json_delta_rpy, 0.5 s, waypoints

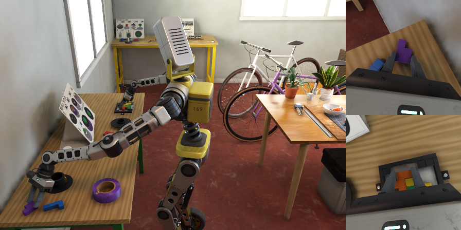R 589 -451 32, 57 16 -81, 27 -96 0, 39. L 578 576 28, 23 55 -81, 92 -39 0, 40. Base. Camera -242 1371 951, 20 -87 -45, -97 -23 0

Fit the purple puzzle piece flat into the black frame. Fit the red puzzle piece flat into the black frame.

{"right": {"position": {"x": -0.2, "y": 0.0, "z": -0.5}, "grip": 0.50}, "left": {"position": {"x": 0.1, "y": 0.0, "z": 0.4}, "rotation": {"roll": 0.0, "pitch": 0.0, "yaw": 0.1}, "grip": 0.27}, "base": {"forward": 0.0, "left": -0.1, "turn_left": 0.0}}
